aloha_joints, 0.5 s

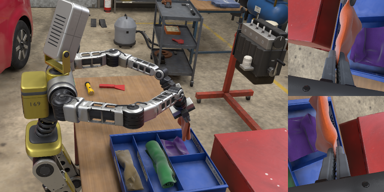R joints 97 35 -97 73 87 -58 -50, 646 -172 230, 49 20 -85, 87 -5 49, 4. L joints 93 6 -99 51 103 -45 -59, 655 -57 226, 42 -51 -75, -86 4 -51, 4. Torso joints 433. Base. Camera -9 -1439 1130, 27 83 -49, 96 -27 7
[1.631, 0.112, -1.721, 0.898, 1.805, -0.777, -1.031, 0.04, 1.686, 0.605, -1.696, 1.271, 1.516, -1.006, -0.869, 0.03, 0.433, 0.000, 0.000, 0.000]

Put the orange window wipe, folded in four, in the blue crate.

[1.554, 0.013, -1.711, 0.748, 1.755, -0.664, -1.110, 0.02, 1.636, 0.624, -1.733, 1.234, 1.456, -0.851, -0.903, 0.02, 0.433, 0.000, 0.000, 0.000]
